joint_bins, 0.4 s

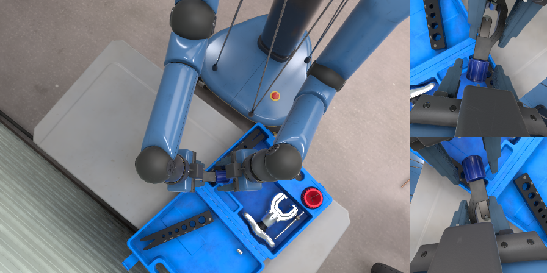R joints -25 55 43 22 -101 -98, 616 122 125, -20 31 -93, 81 59 2, 36. L joints 5 15 109 23 -101 -44, 578 175 116, 38 -35 -86, -74 -67 -6, 54. Torso joints 655. Camera 643 166 1015, -13 -10 -99, -62 79 0

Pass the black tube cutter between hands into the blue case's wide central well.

128 128 128 128 128 128 0 128 128 128 128 128 128 0 128
